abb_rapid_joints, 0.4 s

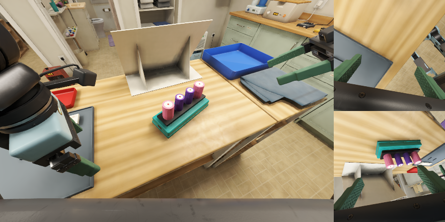R joints 101 68 -36 104 118 -87 -23, 493 -302 223, 21 69 -69, -91 41 12, 110. L joints 152 51 -90 140 -60 90 41, 307 184 147, 0 0 -100, -75 -66 0, 110. Torso joints 331. Base. Head 0 51. Camera 215 0 386, 63 0 -77, 0 -100 0
T_ROB_R: MoveAbsJ [100.6,67.7,-36.1,103.6,117.6,-87.0,-22.8], vmax, fine, tool0;
T_ROB_R: g_MoveTo 110.0;
T_ROB_L: MoveAbsJ [152.0,50.7,-90.1,140.3,-60.2,90.4,41.1], vmax, fine, tool0;
T_ROB_L: g_MoveTo 110.0;
Set_torso [331.0];
Set_base [0.0,0.0,0.0];
Set_head [0.0,50.7];

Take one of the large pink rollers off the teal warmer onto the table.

T_ROB_R: MoveAbsJ [115.4,53.7,-55.4,96.1,114.8,-88.6,-40.4], vmax, fine, tool0;
T_ROB_L: MoveAbsJ [152.0,50.8,-90.0,140.3,-60.1,90.4,41.1], vmax, fine, tool0;
